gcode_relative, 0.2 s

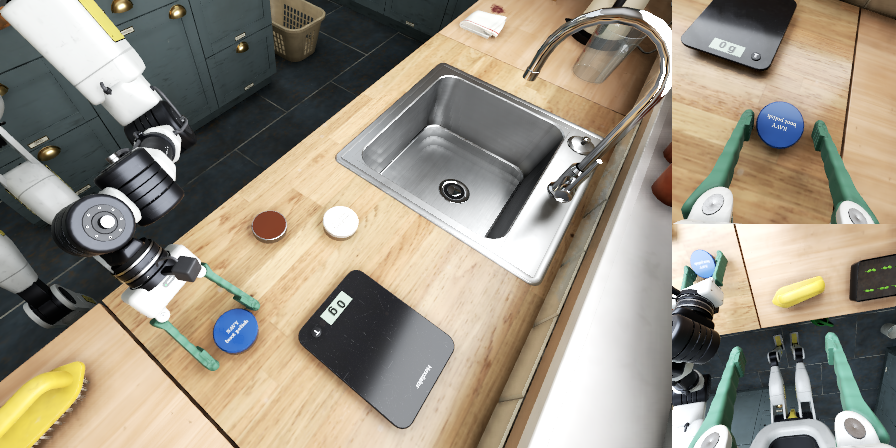R 510 -50 1164, 0 0 -100, 0 -100 0, 124. L 697 148 933, 63 11 -76, 18 -98 0, 92. Camera 896 118 1500, -29 45 -84, 78 62 6

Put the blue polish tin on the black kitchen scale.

T2 G91 G1 X0.0 Y0.0 Z0.0 A0.0 B0.0 C0.0 S64.0
